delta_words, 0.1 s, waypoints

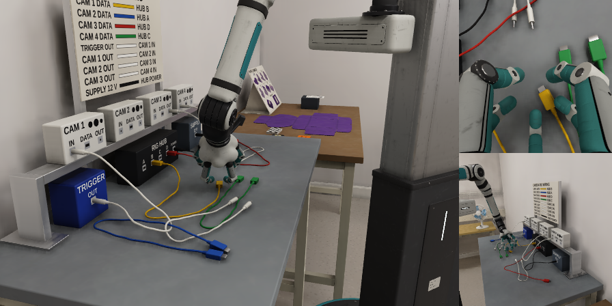R -29 353 1024, -1 75 66, 1 66 -75, 54, tips 0 -36 146, 33 -11 146, 20 28 146, -20 28 146, -33 -11 146. Base. Camera 401, 0 29 96, 100 0 0

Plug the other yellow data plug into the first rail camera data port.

R down 24 tipaway 0 close 10t500505500i494502500m498496501r503495500l504501500 B500500500
